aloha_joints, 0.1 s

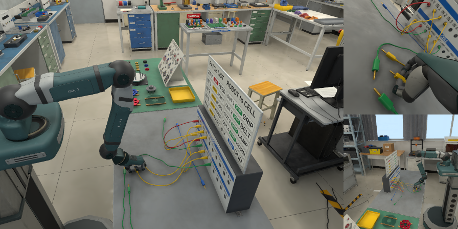R joints -3 77 125 -59 2, 415 35 -4, 0 2 -100, 100 2 0, 2, tips 18 34 105, 19 58 107, 7 43 71. Torso joints 822. Base. Camera 333 -722 889, 27 77 -58, 95 -32 1
[-0.052, 1.339, 2.182, -1.026, 0.038, 0.02, 0.018, 0.034, 0.105, 0.019, 0.058, 0.107, 0.007, 0.043, 0.071, 0.822, 0.000, 0.000, 0.000]

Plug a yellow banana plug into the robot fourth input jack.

[-0.043, 1.351, 2.183, -1.050, 0.167, 0.00, 0.018, 0.035, 0.105, 0.019, 0.054, 0.106, 0.007, 0.043, 0.069, 0.822, 0.000, 0.000, 0.000]
